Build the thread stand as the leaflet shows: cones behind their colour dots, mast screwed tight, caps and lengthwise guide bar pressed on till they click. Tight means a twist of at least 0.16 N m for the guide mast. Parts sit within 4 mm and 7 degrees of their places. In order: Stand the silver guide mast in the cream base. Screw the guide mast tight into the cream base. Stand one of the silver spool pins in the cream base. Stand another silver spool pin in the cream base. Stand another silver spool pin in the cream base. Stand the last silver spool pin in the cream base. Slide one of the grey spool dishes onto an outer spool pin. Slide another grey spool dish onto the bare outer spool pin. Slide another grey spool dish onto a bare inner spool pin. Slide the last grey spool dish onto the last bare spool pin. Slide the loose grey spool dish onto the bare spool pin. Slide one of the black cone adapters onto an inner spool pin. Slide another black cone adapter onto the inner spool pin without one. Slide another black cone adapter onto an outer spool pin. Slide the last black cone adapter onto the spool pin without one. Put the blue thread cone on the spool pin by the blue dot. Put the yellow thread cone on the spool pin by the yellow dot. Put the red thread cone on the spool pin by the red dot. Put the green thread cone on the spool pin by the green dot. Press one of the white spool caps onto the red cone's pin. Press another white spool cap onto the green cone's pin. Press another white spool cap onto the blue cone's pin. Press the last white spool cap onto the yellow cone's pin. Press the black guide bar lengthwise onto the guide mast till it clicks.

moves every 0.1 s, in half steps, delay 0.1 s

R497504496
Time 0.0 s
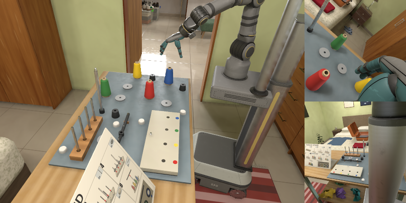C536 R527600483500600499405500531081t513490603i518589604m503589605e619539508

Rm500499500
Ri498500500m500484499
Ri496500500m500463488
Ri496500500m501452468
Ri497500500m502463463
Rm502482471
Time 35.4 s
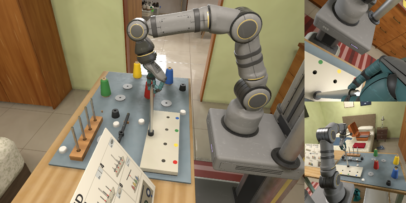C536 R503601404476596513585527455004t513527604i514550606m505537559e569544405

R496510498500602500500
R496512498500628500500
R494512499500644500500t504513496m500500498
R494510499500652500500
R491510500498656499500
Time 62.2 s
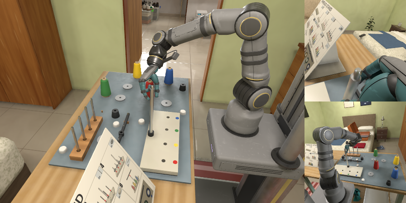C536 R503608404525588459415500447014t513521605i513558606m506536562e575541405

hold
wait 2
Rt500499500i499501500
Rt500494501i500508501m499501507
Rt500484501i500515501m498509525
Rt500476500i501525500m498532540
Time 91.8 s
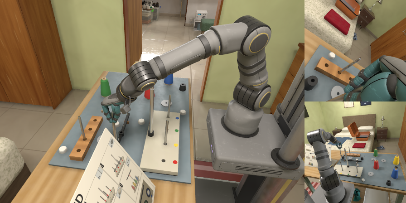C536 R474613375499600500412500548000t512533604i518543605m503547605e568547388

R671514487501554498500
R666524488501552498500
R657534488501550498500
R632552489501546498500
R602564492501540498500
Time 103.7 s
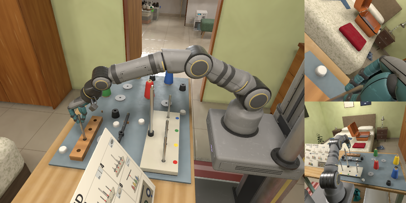C536 R434631395500600500401500513002t512531604i518547606m503545604e538572400

R508390511498472499500i499492497
R519372525500464500500
R543376550500456500500t503509497i499491497m500498500
R565392576500454500500t503510497
R587428600500452500500t503511496i499490496m500498499
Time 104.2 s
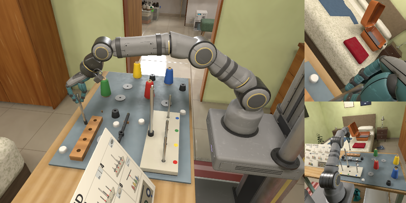C536 R438607399500600500400500493002t512531604i518547606m503545604e541566406

R601460616500452500500t503511497
R612486621500450500500
R622502619499450497500
R635508601499452497500
R649512577499452497500
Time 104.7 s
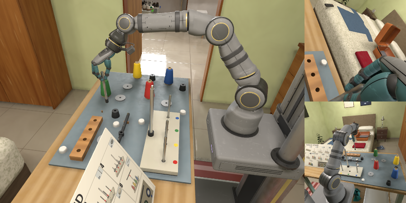C536 R458598422500600500408500461001t512532604i518546606m503544604e557553421

R659512540498452499500
R665514505498452499500
R665514471498452499500
R663518448499452497500
R656532436499452497500
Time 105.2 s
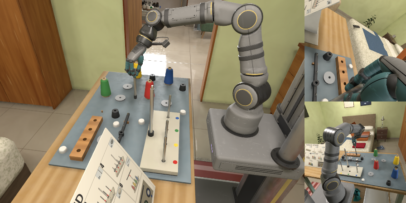C536 R489598426499600500425499433001t512532604i518546606m503544604e577543420

R648552434499452497500
R626584441499452497500
R602612454499454497500
R568624471499460497500
R539622483499464497500
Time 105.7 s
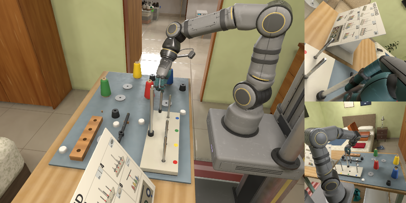C536 R515609415499600500450500413001t512532604i518546606m503544604e590539404

R520602492499472497500
R509580495499480497500
R503554499500488500500
R500534500500494500500t504511496m500499500
hold
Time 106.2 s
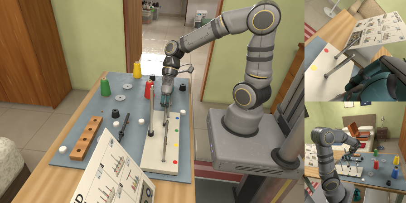C536 R518625413500600500465500406001t512532604i518546606m503544604e586539411

hold
hold
hold
R506516501498500499500
R512520499496500500500
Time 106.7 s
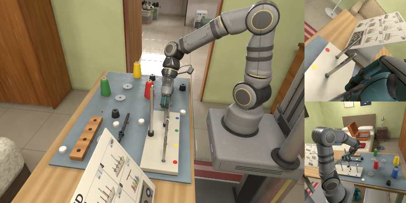C536 R518625413500600500466500406001t512532604i518547606m503544604e585539411

R514524498493500501500
R514526498491500500500
R510526498
R504524500
R502524501
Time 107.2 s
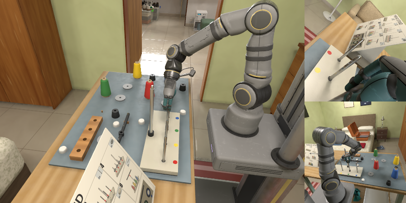C536 R521628412500600495466496406001t512532604i518547606m503544604e585540412

R500524500
Rt504510497i498489496
hold
hold
R499512502
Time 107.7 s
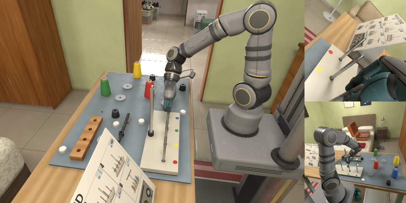C536 R521630412500600495466495406002t512531604i517547606m503544604e584540413

hold
hold
hold
R499518502
R499526502
R500532500
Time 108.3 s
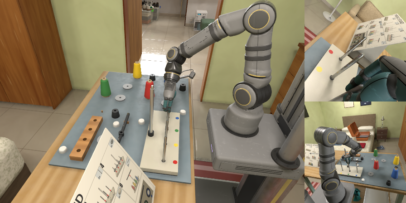C536 R521630412500600495466495406002t512531605i517547606m503544604e584540414

R500534500t503508497i500492497
R500530500t501503499i500497499
Rt500499500i500501500m500501500
Rt500499500m500502500
Rt500498500i499502500m500503500
